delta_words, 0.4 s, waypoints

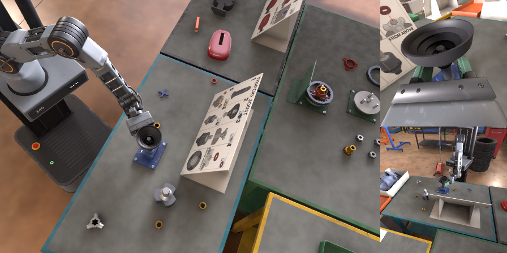R -69 1040 438, 47 12 -87, -88 0 -47, 53. Base. Camera 1150, 8 90 44, 100 -9 0

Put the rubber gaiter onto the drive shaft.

R left 2 down 8 away 4 tipaway 5 tipleft 2 open 8 B500500500
